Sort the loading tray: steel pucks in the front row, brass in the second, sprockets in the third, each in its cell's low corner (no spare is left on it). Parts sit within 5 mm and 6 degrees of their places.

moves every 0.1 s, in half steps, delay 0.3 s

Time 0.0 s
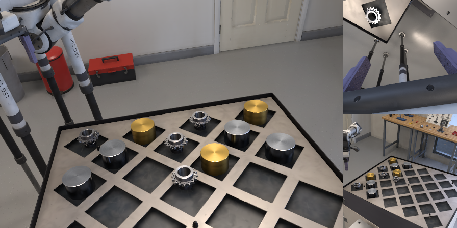C541 R395596405500600500441500419110e459560465

hold
B501501499
B502505497
B504511493
B507517489
B509522485
B511526482
B513530479
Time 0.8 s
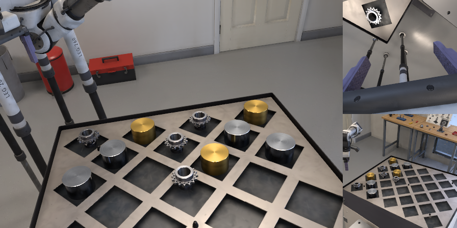C541 R395596405500600500440500420110e460560465

B515534477
B517538475
B518541473
B519543471
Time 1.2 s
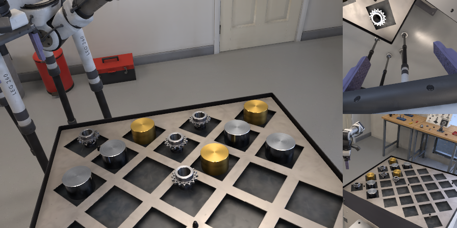C541 R400596408500600500436500423110e467560465

B519544469
B520545469
B520545469
B520544470
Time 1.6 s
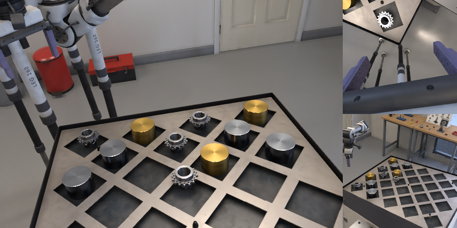C541 R406596412500600500431500427110e478560463

B519543470
B519541472
B517539473
B516536476
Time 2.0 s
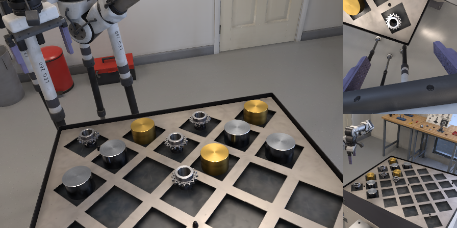C541 R414596416500600500425500434110e491560461

B514532478
B512528481
B510524484
B508519487
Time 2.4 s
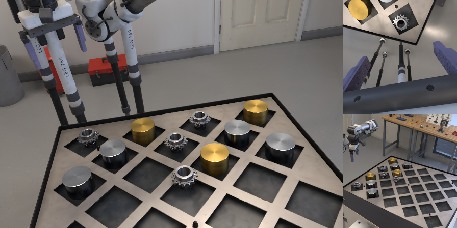C541 R422596418500600500420500440110e501560457

B506513491
B503507495
hold
hold
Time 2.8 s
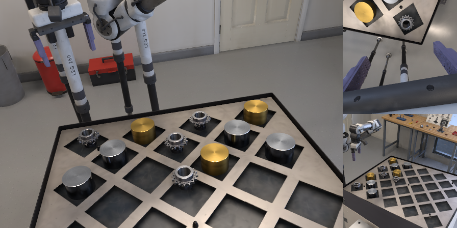C541 R428596420500600500417500444110e508560455

hold
hold
hold
R500502500500498500500e502508494
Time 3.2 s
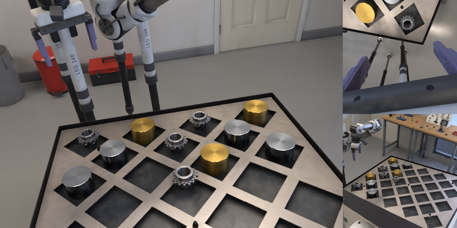C541 R428596420500600500417500445110e509560454

R498506500500496500500e503514488
R498514500500494500500e503512492
R498520500498490500495e504508498
R496524500498486500500e505518490
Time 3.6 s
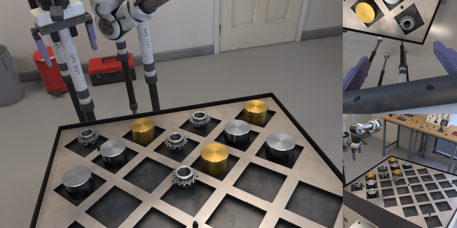C541 R428596420500600500417500444110e509560454

R496528500498484502492e505528482
R494534498498480502500e507524487
R496540498498478500492
R494544498498476500500
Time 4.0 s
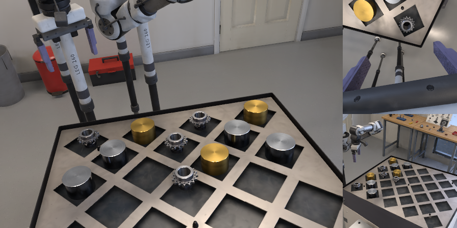C541 R428601420499600499422499438110e510563452

R494546498496474502496e506514498
R496550498496472502500e507520493
R496552498496470502496e505526488
R494554498498470500500e505518490
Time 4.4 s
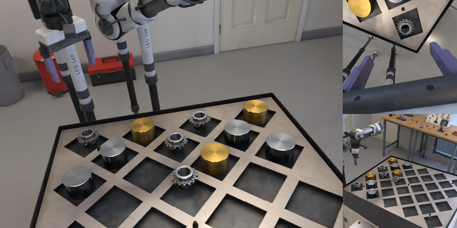C541 R426609420499600498432498426094e511566451

R492554499498470502495e503524486
R492556499496468502500e503520488
R492556499496468502496e501526484
R492556501496468502500e499518488
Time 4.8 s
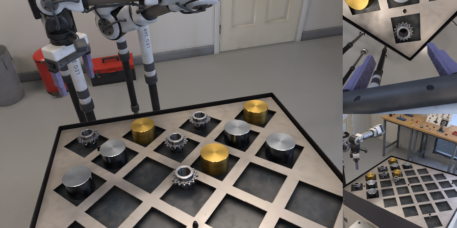C541 R425620420499600495449496414086e512570449

R492556501496468502496e497510490
R494554500496470500500
R494552498496470500496
R494550498496472502500
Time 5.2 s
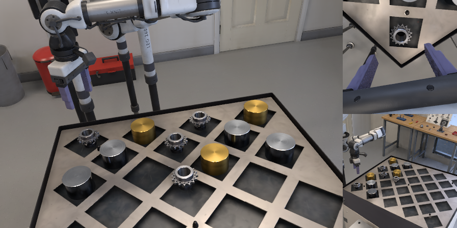C541 R424631419499600493470493405077e512575446

R494548498498474502497
R494544498498476502500e494524480
R494540498498476500500e498544472
R496536498498478500500e498540476
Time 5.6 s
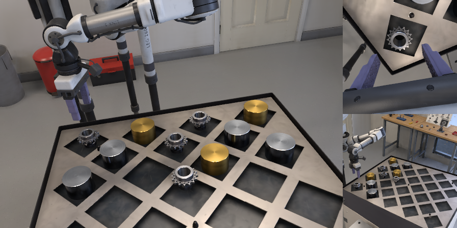C541 R423642419500599490491490401070e511574444

R496532498498482500496
R496528500498486500500
R498522500498488502500
R500516500498490502500
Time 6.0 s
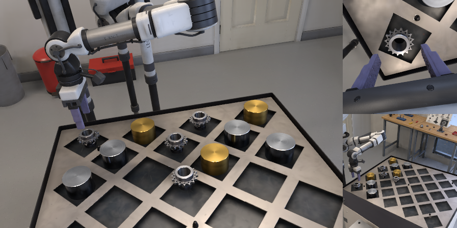C541 R422649419501599489505489401070e510581439

R500510500
hold
hold
hold
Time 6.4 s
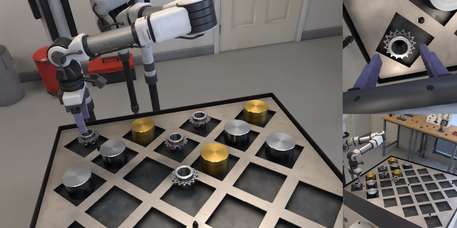C541 R421654419501599488514488402066e509582438

R500506500
R500512498
R500522498
R500528496
R500534496
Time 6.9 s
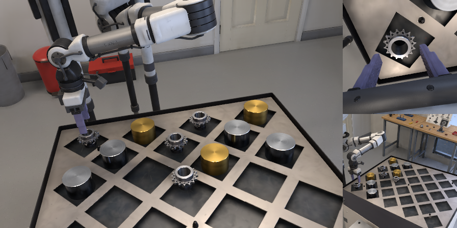C541 R421655419501599488515488402066e509582438

R500532496
R500526496
R500518498
R500510498
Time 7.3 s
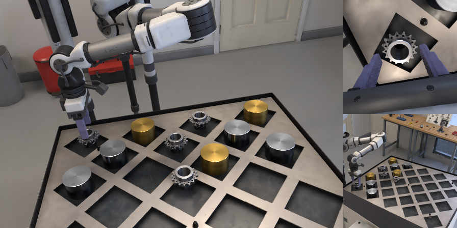C541 R421661418501599488515488402066e508585436

hold
hold
R500500500500500500460
R500500500500500500460
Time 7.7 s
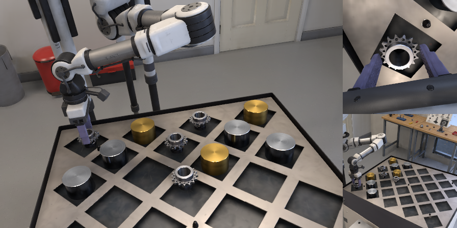C541 R421665417501599488515488402066e508587435

R500500500500500500460
hold
R500500502500500500460
R500500500500500500460
R500500500500500500490
R500500500500500500490
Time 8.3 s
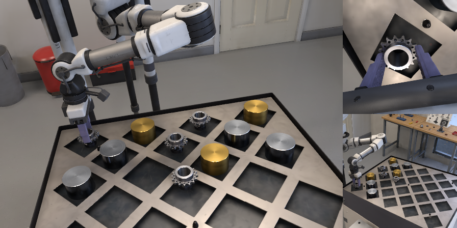C541 R421665417501599488515488402051e508587435

R500500500500500500490
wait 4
R500496500
R500490502
R500480502
R498472504
R498462504
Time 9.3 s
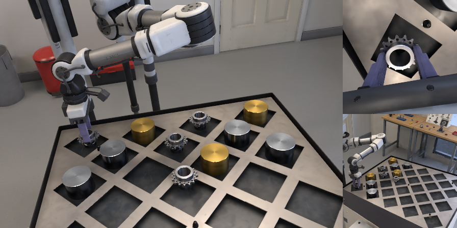C541 R421665418501599488515488402046e508587435

R500456504
R506450502
R514448497
R529456486
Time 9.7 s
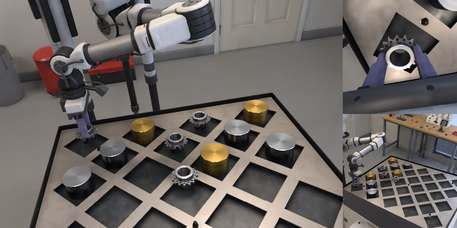C541 R421659418501599488515488402046e508584436

R544468474
R555482465
R561488459
R565492459
